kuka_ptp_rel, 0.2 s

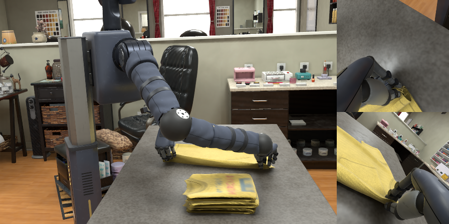R joints 1 58 -17 82 126 -42 -86, 492 -365 32, 28 31 -91, 62 67 42, 1, tips 15 36 125, 22 50 126, 6 53 127, -12 47 122, -28 49 109. L joints 44 -4 -95 105 50 -89 -24, 201 -116 33, 28 32 -91, 60 68 42, 0, tips 13 -37 126, 24 -50 125, 3 -51 126, -12 -47 122, -28 -49 110. Torso joints 753. Base. Camera -296 -1421 543, 36 90 -23, 92 -38 -4

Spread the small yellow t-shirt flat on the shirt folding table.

R: PTP_REL {A1 -0.13, A2 -0.72, A3 0.32, A4 -0.95, A5 0.35, A6 -0.53, A7 -1.27}
R: GRIP(0.0)
L: PTP_REL {A1 -0.83, A2 -0.04, A3 0.15, A4 -0.66, A5 -0.72, A6 0.06, A7 -0.67}
